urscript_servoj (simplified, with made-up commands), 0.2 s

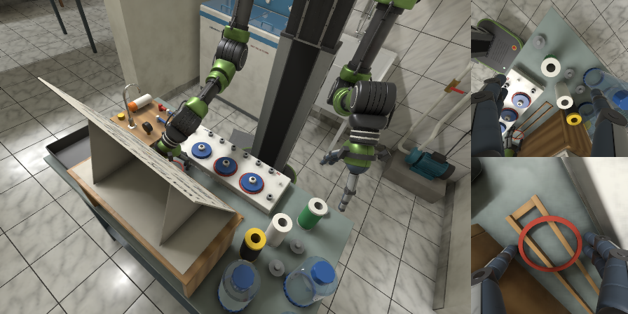R joints -7 12 70 -32 -55 -126, 588 -205 17, 0 0 -100, -82 57 0, 105, tips 0 -61 145, 12 60 146, -12 61 146. L joints 9 2 124 -13 -88 -163, 488 310 255, 0 0 -100, 87 50 0, 126, tips 0 75 145, 12 -74 147, -12 -74 147. Torso joints 741. Base. Camera 971 207 750, -60 -25 -76, -51 85 12
right: servoj([-0.1231, 0.2180, 1.2178, -0.5523, -0.9562, -2.1929])
right: rq_move(43)
right: set_thumb([0.000, -0.061, 0.145])
right: set_index([0.012, 0.060, 0.146])
right: set_middle([-0.012, 0.061, 0.146])
left: servoj([0.1562, 0.0279, 2.1695, -0.2308, -1.5323, -2.8450])
left: rq_move(0)
left: set_thumb([0.000, 0.075, 0.145])
left: set_index([0.012, -0.074, 0.147])
left: set_middle([-0.012, -0.074, 0.147])
set_torso([0.741])
set_base([0.000, 0.000, 0.0000])

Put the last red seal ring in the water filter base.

right: servoj([-0.1233, 0.2176, 1.2171, -0.5530, -0.9551, -2.1923])
right: rq_move(56)
right: set_thumb([0.000, -0.056, 0.145])
right: set_index([0.012, 0.055, 0.146])
right: set_middle([-0.012, 0.056, 0.146])
